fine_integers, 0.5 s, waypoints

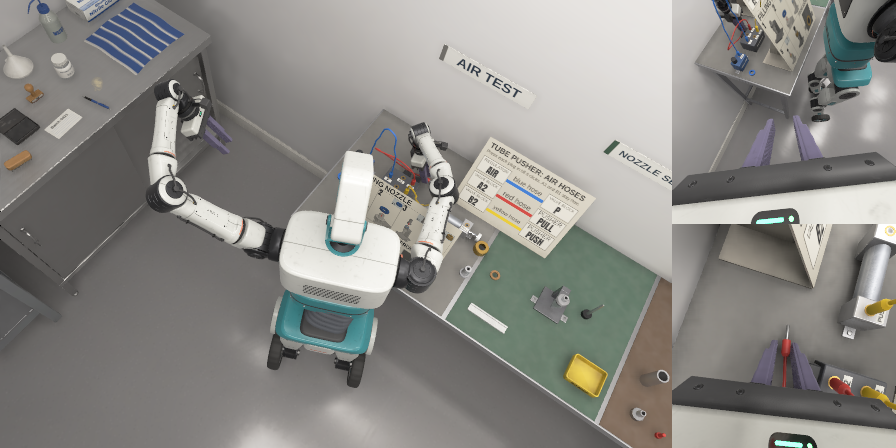R 609 -276 880, -9 -33 -94, -97 26 0, 25. L 335 428 1234, 4 -52 -86, -100 -9 0, 35. Base. Camera -527 5 2592, 44 2 -90, 20 -98 8
60892,-27642,87999,17395,-22583,3073,2461,33466,42848,123413,20085,-18301,5566,3452,0,0,0

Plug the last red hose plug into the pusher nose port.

60566,-27533,88254,17601,-22447,3110,0,33465,42838,123418,20084,-18302,5568,3452,8,9,5
